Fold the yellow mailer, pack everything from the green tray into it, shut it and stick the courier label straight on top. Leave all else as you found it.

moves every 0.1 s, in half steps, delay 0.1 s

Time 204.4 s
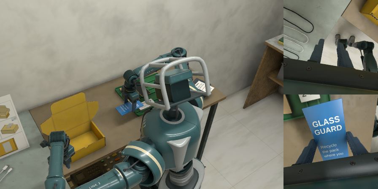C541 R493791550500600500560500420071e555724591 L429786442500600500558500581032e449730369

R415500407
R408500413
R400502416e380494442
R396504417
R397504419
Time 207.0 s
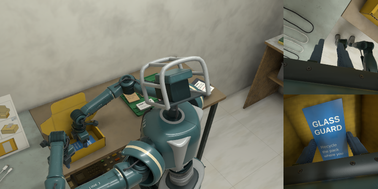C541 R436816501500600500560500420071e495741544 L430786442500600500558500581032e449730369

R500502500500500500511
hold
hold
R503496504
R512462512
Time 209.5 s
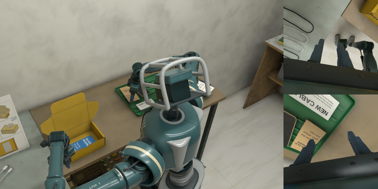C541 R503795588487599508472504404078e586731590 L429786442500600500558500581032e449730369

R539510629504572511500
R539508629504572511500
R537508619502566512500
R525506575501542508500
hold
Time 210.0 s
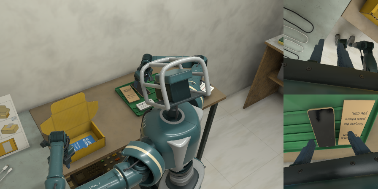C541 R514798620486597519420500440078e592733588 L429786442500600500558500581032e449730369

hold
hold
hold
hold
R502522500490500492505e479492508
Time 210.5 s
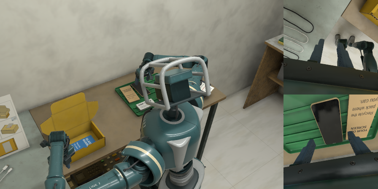C541 R514798621486597520419500442078e592733588 L429786442500600500558500581032e449730369

R506544499479502483500e458490513 Le502494500
R508556499474502480500e446496514
R506554499475502482500e446502514
R504548497484502489500
R499542496
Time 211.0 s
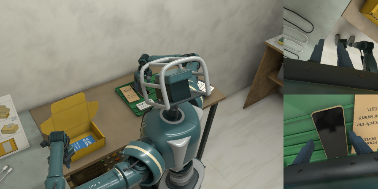C541 R515811621500600501418500443083e580733591 L429786442500600500558500581032e449729369

R500530498500500500503
R502516500
R502508500500500500497
hold
hold
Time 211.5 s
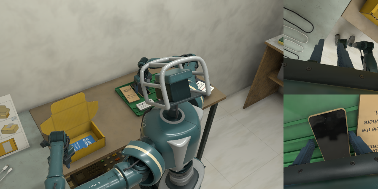C541 R515815620500600500418500443080e579734591 L429786442500600500558500581032e449729369

R500498500500500500479
hold
hold
hold
R500498500
R500490500
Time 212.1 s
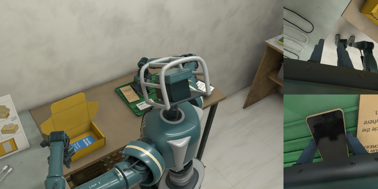C541 R515815620500600500418500443070e579734591 L429786442500600500558500581032e449729369

R500478498
R495462493
R491446485
R485436470
R485440460
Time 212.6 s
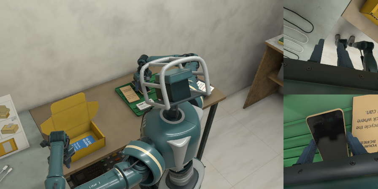C541 R514806618500600500418500443070e582732591 L429786442500600500558500581032e449729369

R491462471
R496486490
hold
hold
R491492459500472500500
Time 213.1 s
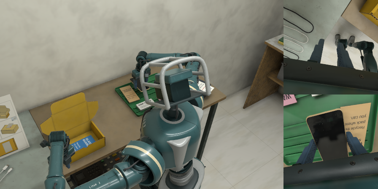C541 R512800613500600500418500443070e582731591 L429786442500600500558500581032e449729369

R482486420500446500500
R477484403500436500500
R477488404500436500500e492492501
R476488407500434500500e482490503
R474486407498436500500e474490504
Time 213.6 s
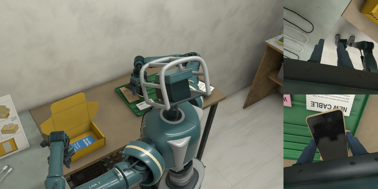C541 R507797592500600501455501411070e581730591 L429786442500600500558500581032e449729369

R473484405498436500500e464488504
R471484404498436500500e458486505
R473488401500436500500e446486503
R473492403500436500500e437484501
R470494408498436500500
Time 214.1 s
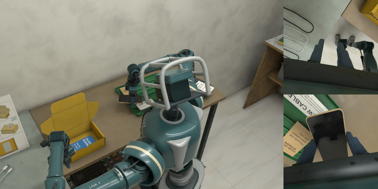C541 R500793567500600501513501401070e568726592 L429787442500600500558500581032e449730369

R466494410498438500500
R458496412500444500500
R448496412500456500500
R434498414498476500500
R420502416498492500500e385490459
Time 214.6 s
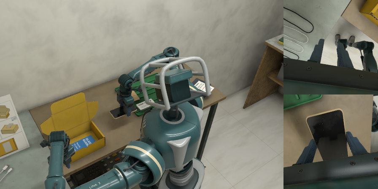C541 R488792542500600501559500419070e542724588 L429786442500600500558500581032e449729369

R409504418
R401506422
R398510424
R396510427
R398506426
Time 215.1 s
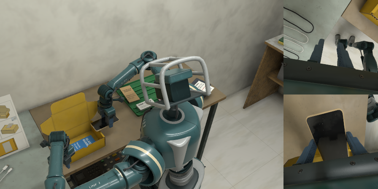C541 R463794521501600500560499420070e513725570 L429787442500600500558500581032e449729369

R404502429
R416504437
R432506449
R461504472
R485500495500500502500
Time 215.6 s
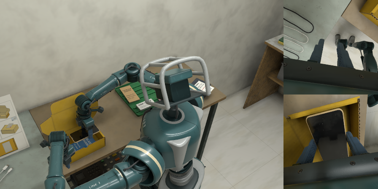C541 R441796504501600500560499420070e498729551 L429787442500600500558500581032e449729369

hold
hold
hold
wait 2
R500498502
hold
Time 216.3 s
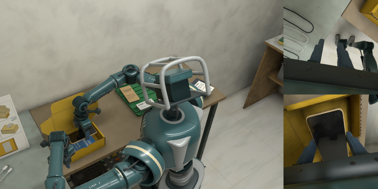C541 R441796504500600500560500420070e498729551 L429786442500600500558500581032e449729369

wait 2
R495530495
R488560492
R491570493
R497562496
R502548500
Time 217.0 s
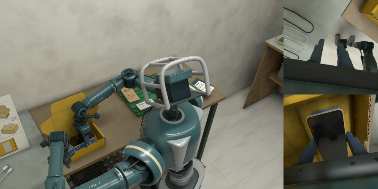C541 R439808503500600500560500420070e496736548 L429787442500600500558500581032e449729369

R500536502
R500522502
R500514500
hold
R500504500500500500514
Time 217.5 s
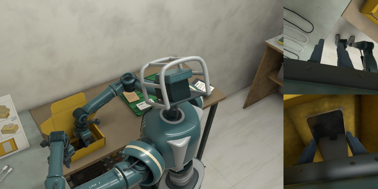C541 R439815503500600500560500420070e496739547 L430786442500600500558500581032e449729369

R500504500500500500512
hold
hold
R502494502
R511460506e505466515
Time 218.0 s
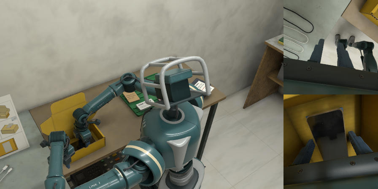C541 R439815503500600500560500420082e496739548 L429786442500600500558500581032e449729369

R520424513e512448532
R526410520e521442539
R535418524e528450544
R557444545
R583468567
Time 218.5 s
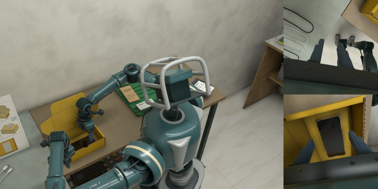C541 R446797508499600500560500420082e503726559 L429787442500600500558500581032e449729369

R603482579
R609486580
R612488582
R606490583500502498506
R591496590500508498500e616496561
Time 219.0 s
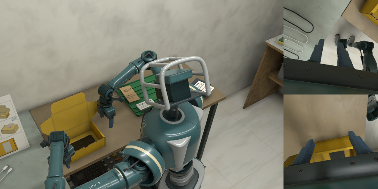C541 R474792529499600500560500420082e530723582 L429786442500600500558500581032e449729369

R574500597502518500500e614496547
R554502600503540504500
R538504601501560508500
R524508601502572510500
R516512603504574511500
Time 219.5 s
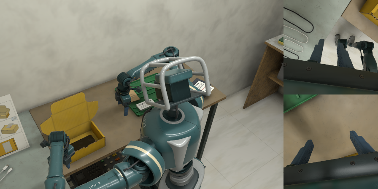C541 R489792555494600501529503404088e558725591 L429786442500600500558500581032e449729369

R512512603504574511500
R514512601504572511500
R514512603504572511500
R512510603504572511500e536504498
R510510604504574511500
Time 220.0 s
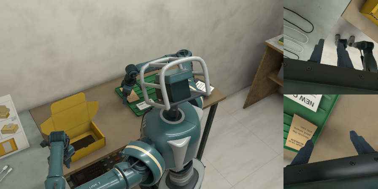C541 R493795582488599511462505408088e573728592 L429786442500600500558500581032e449729369

R510508604504574511500
R514510603502572512500
R515508597504566511500
R511504561503542506500
R504502522500516502500
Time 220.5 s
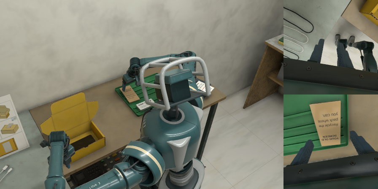C541 R496797609488597521414501450088e576730591 L430786442500600500558500581032e449729369

hold
hold
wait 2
R500500498
R499500496
hold
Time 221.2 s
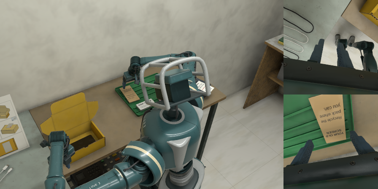C541 R497797610488597521412500452088e576730591 L429786442500600500558500581032e449729369

hold
hold
R498524500489500494500
R496548499478500488500
R495558497473498484500
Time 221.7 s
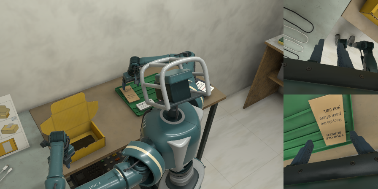C541 R496802609493599514412500452088e572731592 L430786442500600500558500581032e449729369

R498554498473498484500
R500546498482500491500e463510498
R498538500e480506499
R498528500
R498518500
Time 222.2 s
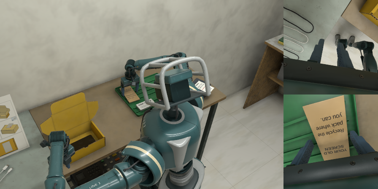C541 R496814609500600500413500451088e564734592 L429786442500600500558500581032e449729369

R498508500
hold
hold
R500506500502500498479
hold
R502506502
